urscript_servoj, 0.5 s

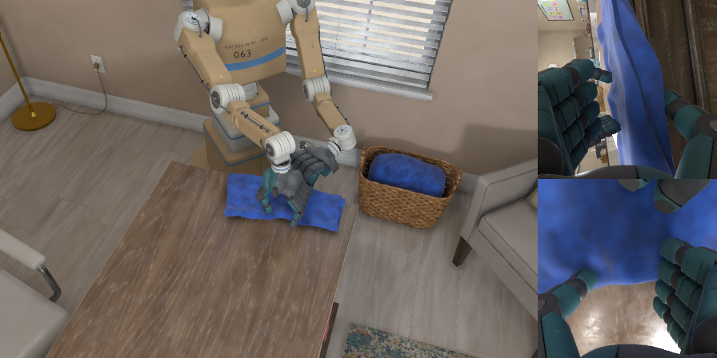R joints 77 15 31 15 -94 -38, 777 -211 816, 14 -1 -99, 70 71 9, 77, tips 0 -53 180, 43 49 183, 14 49 183, -14 49 183, -43 49 183. L joints 41 -1 65 72 -65 -73, 677 -109 792, 27 -93 -25, -7 24 -97, 76, tips 0 53 180, 43 -49 184, 14 -49 184, -14 -49 184, -43 -49 184. Torso joints 367. Camera 1728 -751 2145, -61 31 -73, 45 89 0
servoj([1.3422, 0.2633, 0.5438, 0.2689, -1.6408, -0.6660]) # right
rq_move(130) # right
set_thumb([0.000, -0.053, 0.180]) # right
set_index([0.043, 0.049, 0.183]) # right
set_middle([0.014, 0.049, 0.183]) # right
set_ring([-0.014, 0.049, 0.183]) # right
set_little([-0.043, 0.049, 0.183]) # right
servoj([0.7211, -0.0098, 1.1260, 1.2630, -1.1428, -1.2749]) # left
rq_move(131) # left
set_thumb([0.000, 0.053, 0.180]) # left
set_index([0.043, -0.049, 0.184]) # left
set_middle([0.014, -0.049, 0.184]) # left
set_ring([-0.014, -0.049, 0.184]) # left
set_little([-0.043, -0.049, 0.184]) # left
set_torso([0.367])

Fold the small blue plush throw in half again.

servoj([1.3317, 0.2652, 0.5540, 0.2770, -1.6368, -0.6636]) # right
rq_move(128) # right
servoj([0.7028, -0.0014, 1.1949, 1.2507, -1.1679, -1.2256]) # left
rq_move(130) # left
set_thumb([0.000, 0.053, 0.181]) # left
set_index([0.043, -0.050, 0.184]) # left
set_middle([0.014, -0.050, 0.184]) # left
set_ring([-0.014, -0.050, 0.184]) # left
set_little([-0.043, -0.050, 0.184]) # left
